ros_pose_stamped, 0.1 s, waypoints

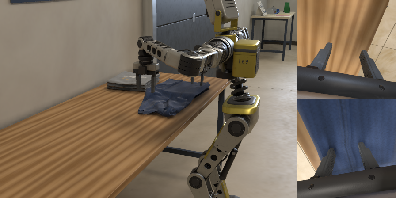R 272 -357 861, 6 0 -100, 100 -6 6, 50. L 322 373 1003, 1 1 -100, -100 6 -1, 60. Base. Camera -310 1917 1457, 36 -89 -29, -93 -37 -1
right_pose: {position: {x: 0.2720, y: -0.3569, z: 0.8615}, orientation: {x: 0.727, y: 0.686, z: 0.019, w: 0.021}}
right_gripper: {position: 0.0496}
left_pose: {position: {x: 0.3215, y: 0.3729, z: 1.0033}, orientation: {x: -0.686, y: 0.727, z: 0.000, w: 0.005}}
left_gripper: {position: 0.0598}
base: {forward: 0.0000, left: 0.0000, turn_left: 0.000}

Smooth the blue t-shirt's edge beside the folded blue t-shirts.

right_pose: {position: {x: 0.2723, y: -0.3568, z: 0.8585}, orientation: {x: 0.727, y: 0.686, z: 0.018, w: 0.021}}
left_pose: {position: {x: 0.3224, y: 0.3724, z: 1.0026}, orientation: {x: -0.686, y: 0.728, z: 0.000, w: 0.005}}
base: {forward: 0.0001, left: 0.0000, turn_left: 0.000}
